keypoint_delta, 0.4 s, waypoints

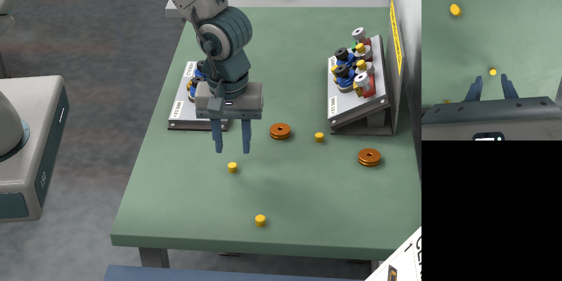R -10 730 958, 1 100 1, -99 1 14, 38. Base. Camera 790, -4 60 80, 100 7 0

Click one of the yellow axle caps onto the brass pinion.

R498520502495500499508501497 B500500500
